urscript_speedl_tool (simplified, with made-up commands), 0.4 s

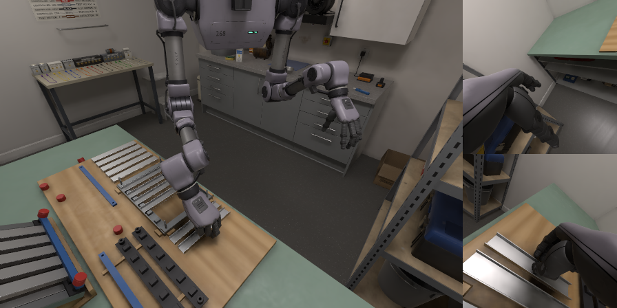R -58 606 422, 0 100 0, 76 0 -65, 10, tips 15 34 124, 22 60 126, 5 59 125, -11 40 66, -27 37 59. L 378 421 680, 0 100 0, -32 0 95, 96, tips 15 12 123, 26 -105 124, 5 -106 125, -16 -106 122, -40 -102 103. Base. Camera 634, 1 60 80, 100 -2 0

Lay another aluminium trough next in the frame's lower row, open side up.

right: speedl(in_tool([0.000, 0.000, 0.001, 0.00, 0.00, 0.00]), a=5)
right: rq_move(251)
right: set_thumb([0.000, 0.010, 0.000])
right: set_index([-0.001, -0.015, -0.002])
right: set_middle([0.000, -0.011, 0.000])
right: set_ring([0.000, 0.000, 0.000])
right: set_little([0.000, 0.000, 0.000])
left: speedl(in_tool([0.000, 0.000, 0.000, 0.00, 0.00, 0.00]), a=5)
left: rq_move(0)
left: set_thumb([0.000, 0.000, 0.000])
left: set_index([0.000, 0.000, 0.000])
left: set_middle([0.000, 0.000, 0.000])
left: set_ring([0.000, 0.000, 0.000])
left: set_little([0.000, 0.000, 0.000])
set_base([0.000, 0.000, 0.000])
